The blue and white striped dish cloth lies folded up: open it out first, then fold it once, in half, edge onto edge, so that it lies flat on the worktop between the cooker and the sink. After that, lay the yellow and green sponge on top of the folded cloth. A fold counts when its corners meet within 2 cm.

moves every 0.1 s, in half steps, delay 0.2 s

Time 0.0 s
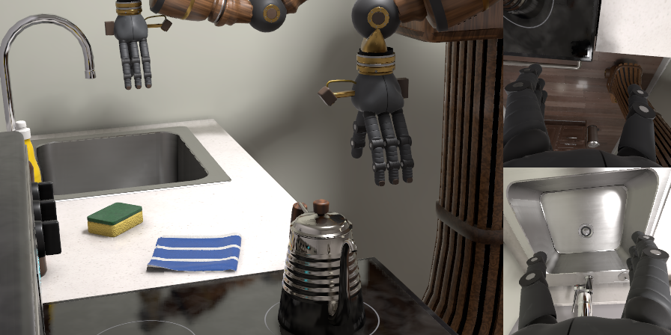C518 R427597734500600500527500404126t500425645i523574647m500574647r477574647e506564757 L546604571500600500473500596126t500576645i523426647m500426647r477426647e626514574

hold
Li500498499r500498499
Li500490495r500490495
Li500486493r500486493
Li500480489r500480489
Li500485491r500485491
Li500487491r500487491
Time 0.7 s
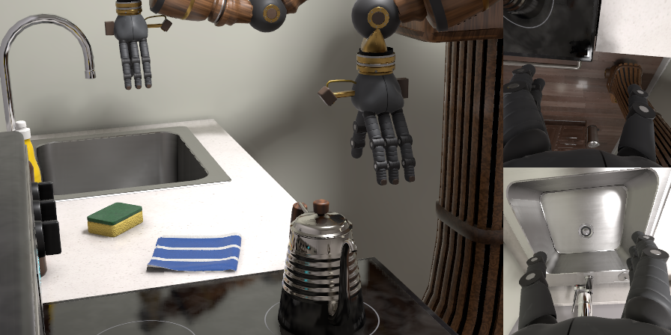C518 R427597734500600500527500404126t500425645i523574647m500574647r477574647e506564757 L546604571500600500473500596126t500576645i523416642m500426647r477416642e626514574

Li500491492r500491492
hold
Li500496497r500496497
hold
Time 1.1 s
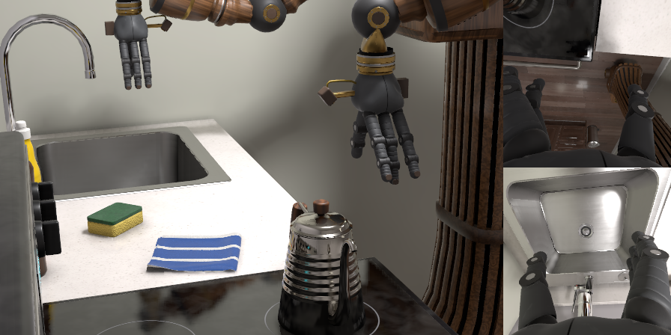C518 R427597734500600500527500404126t500425645i523574647m500574647r477574647e506564757 L546604571500600500473500596126t500576645i523400631m500426647r477400631e626514574

L499500504502498502500
L493500509504494503500
L489502511507490507500
L484502516509486509500e504510501
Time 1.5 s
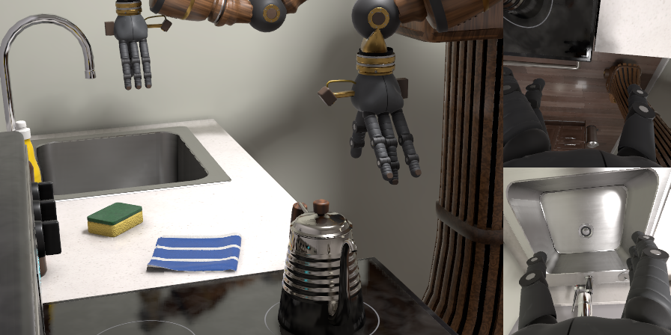C518 R427597734500600500527500404126t500425645i523574647m500574647r477574647e506564756 L545604572499600501472499596126t500576645i523397629m500426647r477397629e626515574

L478502521513480510500e506508501
L473502526516476514500e504514501
L467500530520472516500e508522503
L464498533524470517500e508524503
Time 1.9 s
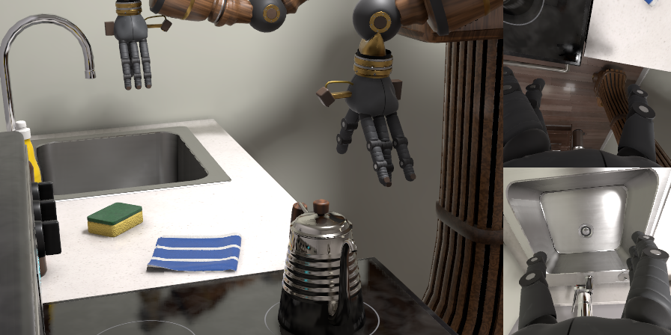C518 R427597734500600500527500404126t500425645i523574647m500574647r477574647e506564756 L541604576491599509461488591126t500576645i523397629m500426647r477397629e627517574

L458494533527466519500e508526503
L454490534531460518500e509530505
L448486535535456520500e506534503
L442480535541452519500e509536507
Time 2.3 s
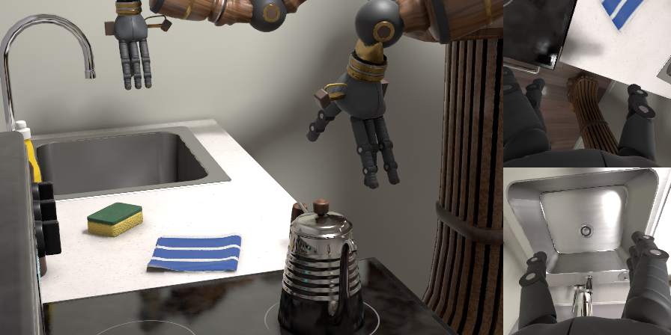C518 R427597734500600500527500404126t500425645i523574647m500574647r477574647e506564756 L532603583474594523443466575126t500576645i523397629m500426647r477397629e628522575

L439474532545450519500e509538509
L437466526549448520500e505540507
L434460520555446519500
L435456514561442517500
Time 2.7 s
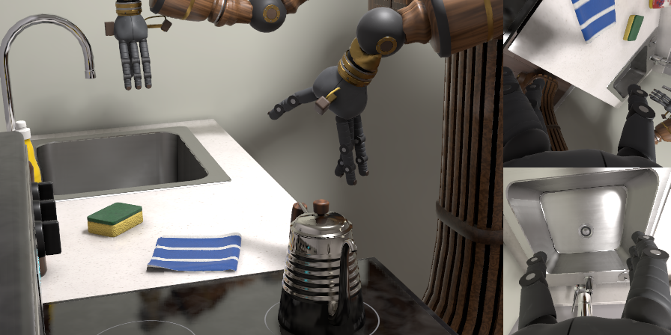C518 R427597734500600500527500404126t500425645i523574647m500574647r477574647e506564756 L519598591451579537428439534126t500576645i523397629m500426647r477397629e630530576

L436450506566442516500
L437446496570442515500
L439446483576442515500
L444446473583442516500
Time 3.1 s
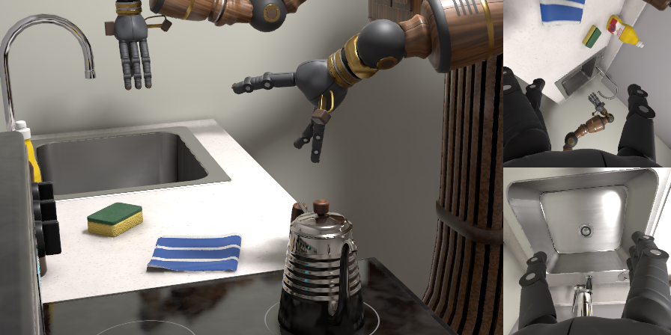C518 R427597734500600500527500404126t500425645i523574647m500574647r477574647e506564756 L504587593425552541436430470126t500576645i523397629m500426647r477397629e631540579

L451448462587442515500
L460454453592446513500
L467464446596448514500
L472476437600448514500
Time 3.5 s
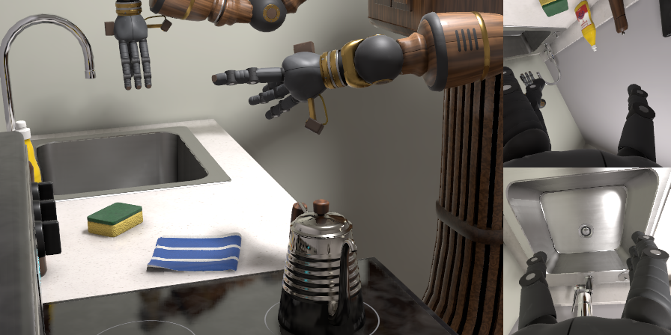C518 R427597734500600500527500404126t500425645i523574647m500574647r477574647e506564756 L492575586405520525469465412126t500576645i523397629m500426647r477397629e631551583

L477488432605450515500
L483504432607452517500
L490520433609454519500
L494538434613454518500
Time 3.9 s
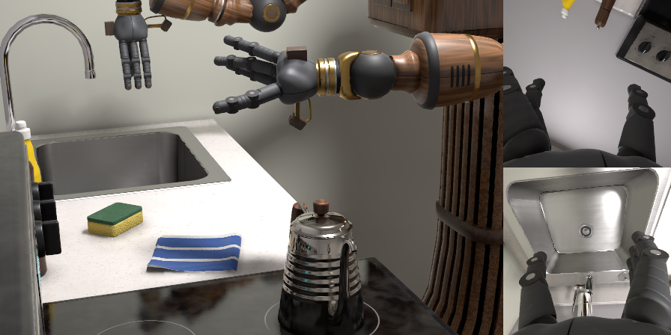C518 R427597734500600500527500404126t500425645i523574647m500574647r477574647e506564756 L486570570400501494506540409126t500576645i523397629m500426647r477397629e629563589

L497556440617452518500
L496572450617452518500
L491584463611452516500
L485588478604454511500
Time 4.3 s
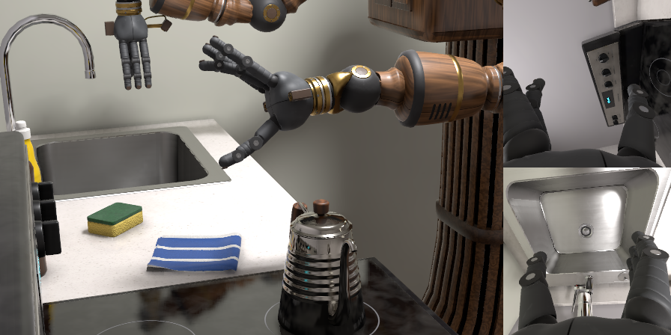C518 R427597734500600500527500404126t500425645i523574647m500574647r477574647e506564756 L485581556408508461518596479126t500576645i523397629m500426647r477397629e623575597

L477586493595458504500
L469578508582464498500
L460562521569474491500
L453544530557484489500
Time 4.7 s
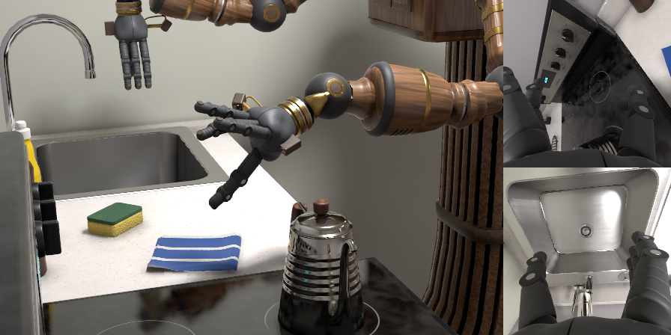C518 R427597734500600500527500404126t500425645i523574647m500574647r477574647e506564756 L481601551422538450504583556126t500576645i523397629m500426647r477397629e610584606

L450530536547492488500
L449518543543498487500
L450508551539502487500
L449500559537506487500
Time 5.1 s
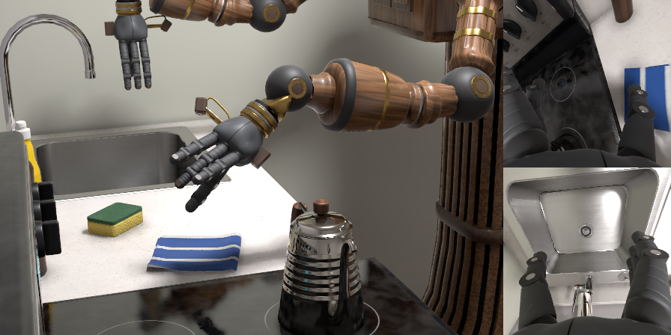C518 R427597734500600500527500404126t500425645i523574647m500574647r477574647e506564756 L470611559432563463502552586126t500576645i523397629m500426647r477397629e591586611

L448492565533510488500
L448486571531512488500
L451484575527514489500
L453482574523516489500
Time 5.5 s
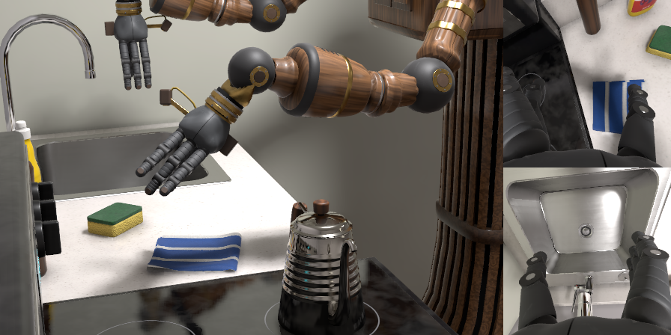C518 R427597734500600500527500404126t500425645i523574647m500574647r477574647e506564756 L459611573437576486511526596126t500576645i523397629m500426647r477397629e575582615

L455484576521518489500
L457486576515518488500
L461490575509516489500
L465492571505516489500
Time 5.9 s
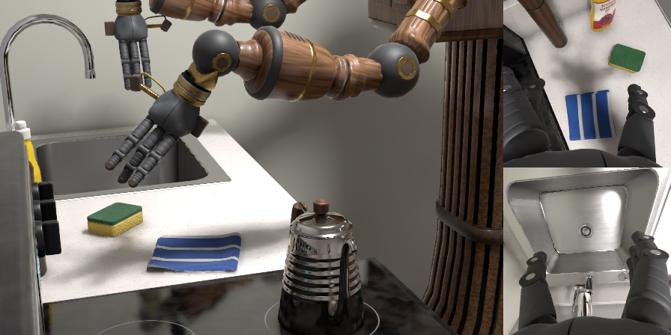C518 R427597734500600500527500404126t500425645i523574647m500574647r477574647e506564756 L448608590443582507524508597126t500576645i523397629m500426647r477397629e560576620

R502498502 L470496564500516488500
L475500558499514488500
L480502551497512490500
L483502544495510493500
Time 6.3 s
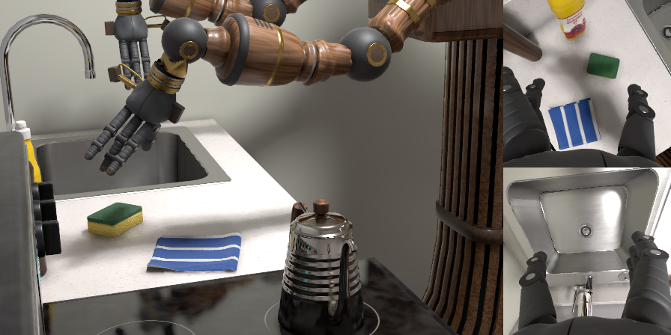C518 R427597735500600500527500404126t500425645i523574647m500574647r477574647e506564756 L441607606453587516536503593126t500576645i523397629m500426647r477397629e548570627

L485500540495510495500
L490500533495508495500
L491500525495506495500
L495500521496506497500
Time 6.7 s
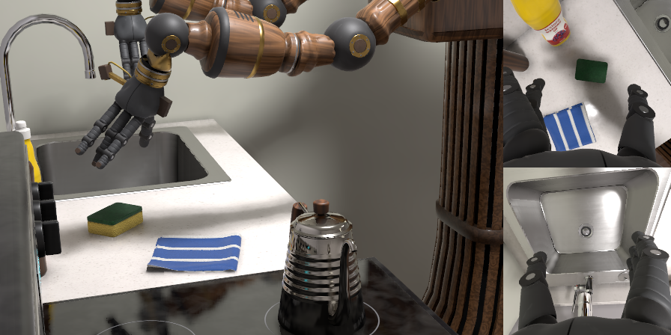C518 R427597735500600500527500404126t500425645i523574647m500574647r477574647e506564757 L437607615459590517544504590126t500576645i523397629m500426647r477397629e542566634

L496500515498504498500
L499500508500502498500
hold
hold
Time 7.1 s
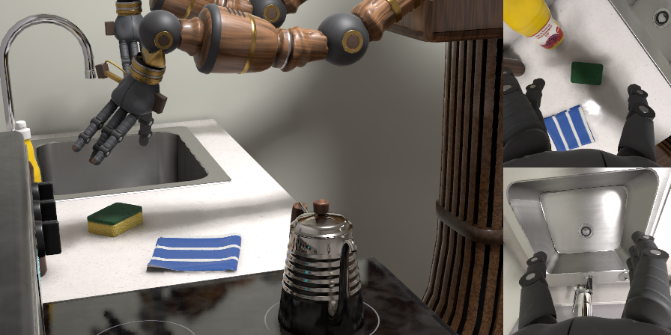C518 R427597735500600500527500404126t500425645i523574647m500574647r477574647e506564757 L436608619462591516547505588126t500576645i523397629m500426647r477397629e540564637

L500498500
hold
R500502500 L500502500
R500514500e500514500 L500514500e500516502
R500530500e500532500 L502530500e500534502
R500544500e500544500 L502544500e500544502
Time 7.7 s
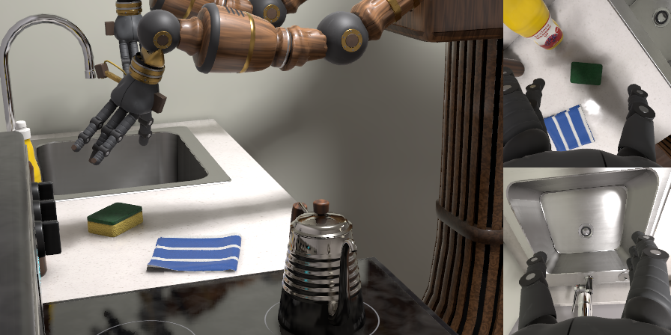C518 R427597735500600500527500404126t500425645i523574647m500574647r477574647e506564757 L436608619462591516547504588126t500576645i523397629m500426647r477397629e539563637

R500550500e502546500 L498550500e500544502
R500550500e502546500 L500548500e500544502
R500544500e500542500 L502542502e500544502
R502538500e500540500 L502538500e500542500
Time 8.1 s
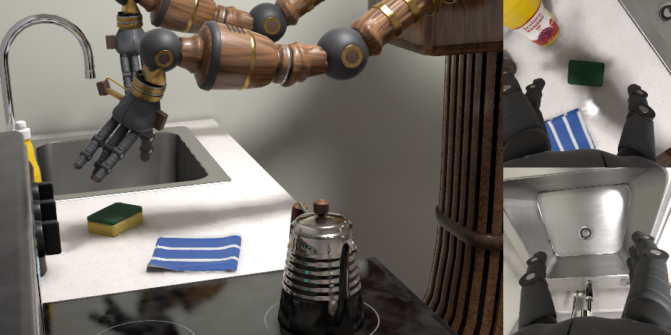C518 R427607734500600500527500404126t500425645i523574647m500574647r477574647e506573757 L436617619462591516547504588126t500576645i523397629m500426647r477397629e539572637

R502526500e498538500 L500528500e498540500
R502512500 L500512500e498524500
hold
hold
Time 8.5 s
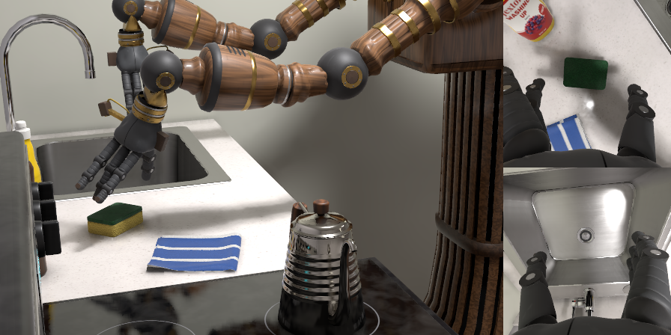C518 R427615734500600500527500404126t500425645i523574647m500574647r477574647e506582757 L436626619462591516547504588126t500576645i523397629m500426647r477397629e539581637

hold
hold
L487522506t500497500m500503500
L473542509498500500500t500490500m500505500
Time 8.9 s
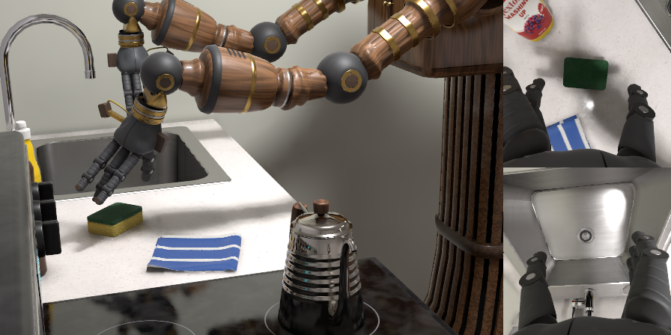C518 R427615734500600500527500404126t500425645i523574647m500574647r477574647e506583756 L436626619462591516547504588126t500576645i523397629m500426647r477397629e539582637

L475550507t500495500m500505500
L484550504t500496500m500504500
L494544503t500498500m500504500
L500534502t500497500m500504500
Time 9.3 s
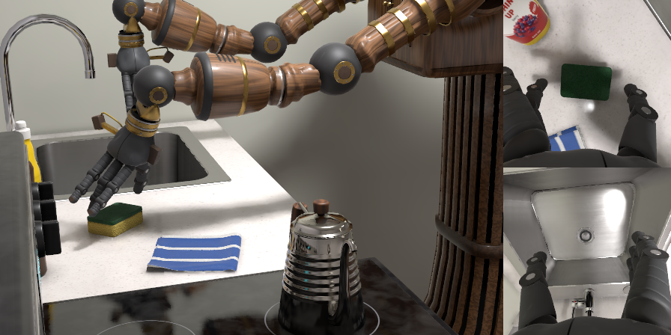C518 R427616734500600500527500404126t500425645i523574647m500574647r477574647e506583756 L432634621462591515547505588120t500569645i523397629m500431647r477397629e536577638

L500516500t500499500m500504501
L500504500t500488502i500502502m500521503r500502502
Lt500499500i500501500m500505501r500501500
L502500500t500487502i500502502m500521501r500502502
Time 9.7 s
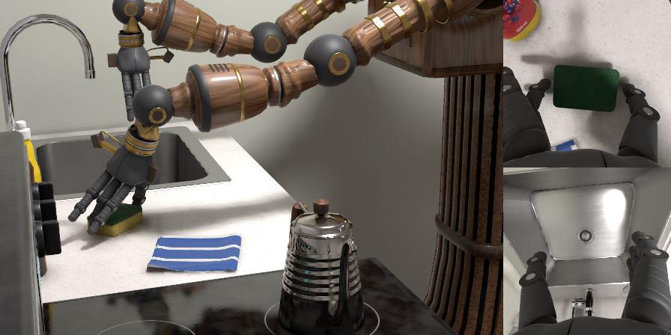C518 R427616734500600500527500404126t500425645i523574647m500574647r477574647e506583756 L431641621462591515547505588114t500567646i523397629m500436647r477397629e534574638

L502500500t500504498i500499499m500490497r500499499
Lt500501498m500495497
Lt500494498m500500498
Lt500488499m500509499
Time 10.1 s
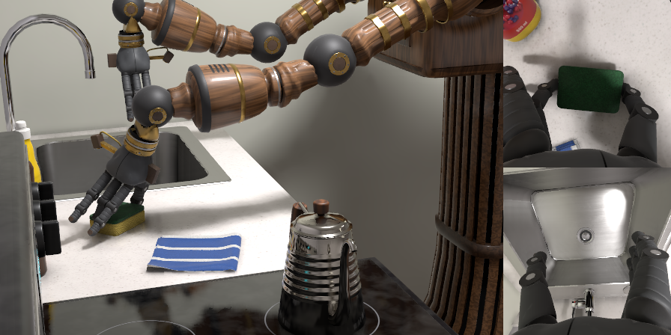C518 R427616734500600500527500404126t500425645i523574647m500574647r477574647e506583756 L431641621462591515547505588092t500560647i523400632m500450649r477400632e534574638

Lt500495500m500501500
Lt500494500i500499499m500506500r500499499
Lt500492500i500503502m500512500r500503502
Lt500490500i500506505m500515500r500506505
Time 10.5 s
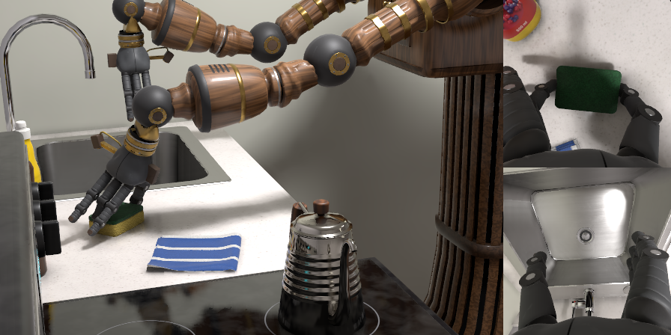C518 R427616734500600500527500404126t500425645i523574647m500574647r477574647e506583756 L431641621462591515547505588089t500555645i523399631m500448647r477399631e534574638

Lt500490500i500507506m500514500r500507506
Lt500490500i500505504m500513499r500505504
Lt500490500i500504503m500512499r500504503
Lt500490500i500504502m500512499r500504502
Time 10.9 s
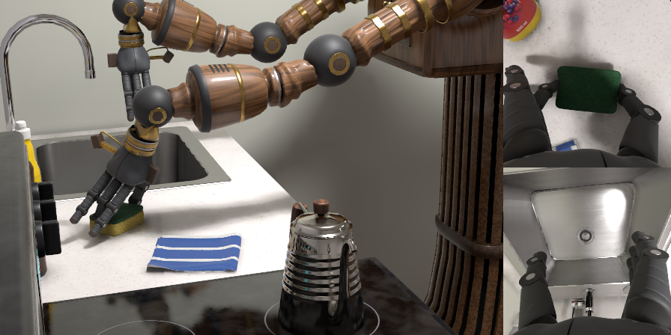C518 R427616734500600500527500404126t500425645i523574647m500574647r477574647e506583756 L431641621462591515547505588078t500550645i523406636m500455647r477406636e534574638

Lt500492500i500503502m500508500r500503502
Lt500494500i500501500m500506500r500501500
L500494500t500496500i500501500m500503500r500501500
L500468500i500499499r500499499
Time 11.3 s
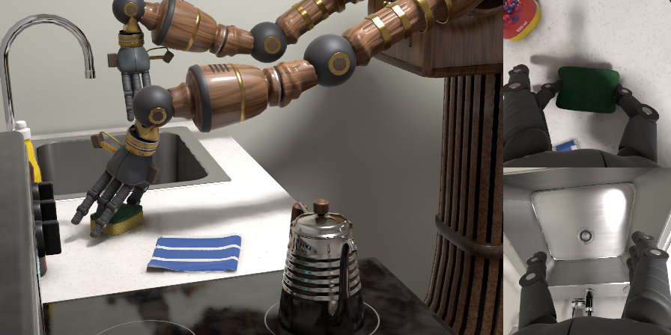C518 R427616734500600500527500404126t500425645i523574647m500574647r477574647e506583756 L431641621462591515547505588070t500546645i523411640m500459647r477411640e534574638

L502444504500502500500t500497500m500503500
L517440524502510500500i500495497m500503500r500495497
L532452546502520500500i500494496r500494496
L542474559500528500500t500498500i500494496m500503500r500494496
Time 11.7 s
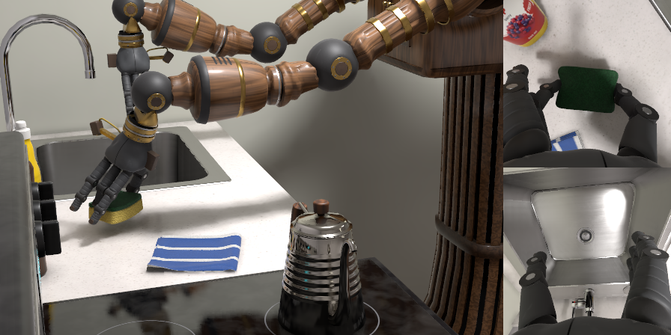C518 R427616734500600500527500404126t500425645i523574647m500574647r477574647e506583756 L431633622462591516549505587073t500546645i523410639m500456647r477410639e535576638

L544490565500532500500i500495496r500495496
L545500567500532498500i500496497r500496497
L543500567502532500500i500497497r500497497
L545500567502532500500
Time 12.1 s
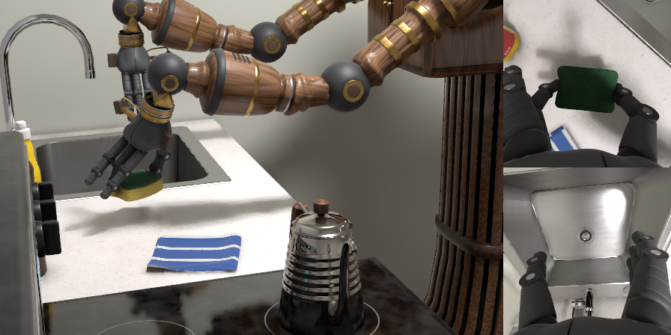C518 R427616734500600500527500404126t500425645i523574647m500574647r477574647e506583756 L441628635466591523566505575076t500547645i523404635m500454647r477404635e541588643

L545500567500532498500i500498498r500498498
L544498565500532498500
L545498567502532500500
L544500565502532500500
